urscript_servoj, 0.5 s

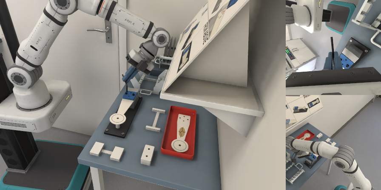R joints -4 32 83 -11 102 -107, 524 -7 112, -58 -23 -78, 72 30 -62, 5. Torso joints 371. Camera 663 -742 553, -7 82 -57, 99 12 4
servoj([-0.0748, 0.5565, 1.4544, -0.1912, 1.7724, -1.8636])
rq_move(244)
set_torso([0.371])

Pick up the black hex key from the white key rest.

servoj([-0.0749, 0.5563, 1.4725, -0.1895, 1.7550, -1.8595])
rq_move(255)
